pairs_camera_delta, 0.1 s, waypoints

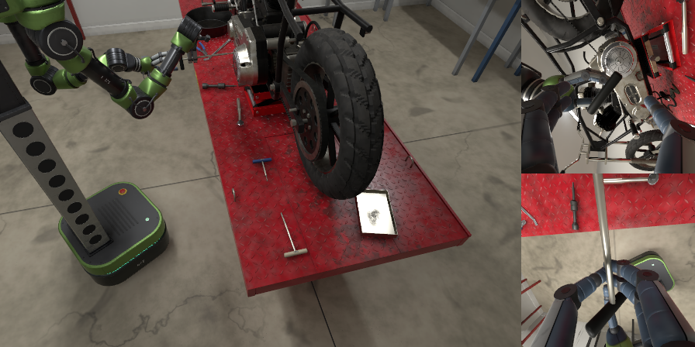R -305 -511 1541, -9 44 89, 23 88 -41, 0, tips 0 -3 144, 12 2 146, -12 2 146. L -383 -489 1524, 97 -16 19, -17 15 97, 105, tips 0 61 146, 12 -60 147, -12 -61 147. Base. Camera 1906, 2 -65 -76

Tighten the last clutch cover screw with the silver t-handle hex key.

R: position x=+1 y=+0 z=+0 rotation rx=+0.0 ry=+0.4 rz=-0.4 grip=+1 thumb thumb_x=+0 thumb_y=+10 thumb_z=-5 index index_x=+0 index_y=-8 index_z=-4 middle middle_x=+0 middle_y=-9 middle_z=-4 | L: position x=+0 y=+0 z=-1 rotation rx=-35.0 ry=+5.2 rz=-6.2 grip=+1 thumb thumb_x=+0 thumb_y=+0 thumb_z=+0 index index_x=+0 index_y=+0 index_z=+0 middle middle_x=+0 middle_y=+0 middle_z=+0 | base forward=+0 left=+1 turn_left=+0.0
